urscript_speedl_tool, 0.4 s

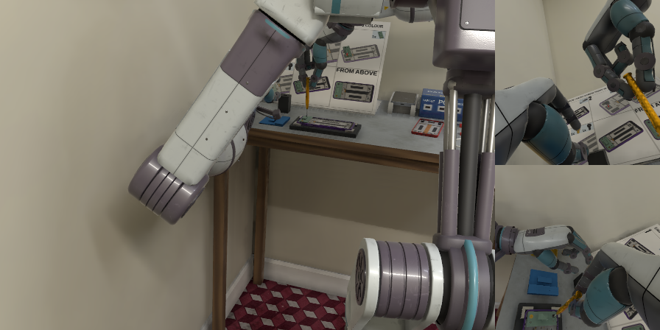R 185 312 1444, 0 100 5, -69 -4 72, 0, tips 23 47 153, 25 70 154, 9 56 78. L 96 348 1527, 44 36 82, 4 91 -42, 12, tips 22 -35 154, 23 -82 155, 9 -54 92. Base. Camera 1254, 1 37 93, 100 -3 0

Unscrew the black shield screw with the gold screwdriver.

speedl(in_tool([0.000, 0.001, -0.014, 0.00, 0.00, 0.00]), a=5) # right
rq_move(255) # right
set_thumb([0.000, 0.000, 0.000]) # right
set_index([0.000, 0.000, 0.000]) # right
set_middle([0.000, 0.000, 0.000]) # right
speedl(in_tool([0.000, 0.000, 0.000, 0.00, 0.00, 0.00]), a=5) # left
rq_move(228) # left
set_thumb([0.000, 0.000, 0.000]) # left
set_index([0.000, 0.000, 0.000]) # left
set_middle([0.000, 0.000, 0.000]) # left
set_base([0.000, 0.000, 0.000])
